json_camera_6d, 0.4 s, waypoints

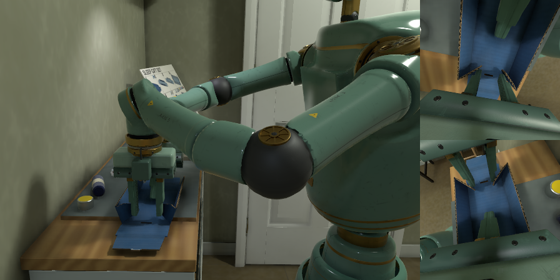R -123 123 762, -3 91 -41, -100 -3 2, 0. L -124 136 671, -1 97 26, 100 2 -1, 37. Base. Camera 349, 1 -96 -26
{"right": {"position": [-0.123, 0.123, 0.762], "rotation": [-0.009, -0.413, -0.911, -0.999, -0.027, 0.022], "gripper": 0.000}, "left": {"position": [-0.124, 0.136, 0.671], "rotation": [0.018, -0.261, 0.965, 1.000, 0.016, -0.015], "gripper": 0.037}, "base": [0.000, 0.000, 0.000]}

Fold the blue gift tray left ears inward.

{"right": {"position": [-0.123, 0.133, 0.766], "rotation": [-0.015, -0.397, -0.918, -0.999, -0.021, 0.026], "gripper": 0.000}, "left": {"position": [-0.126, 0.142, 0.651], "rotation": [0.027, -0.261, 0.965, 1.000, 0.018, -0.023], "gripper": 0.037}, "base": [0.000, 0.000, 0.000]}
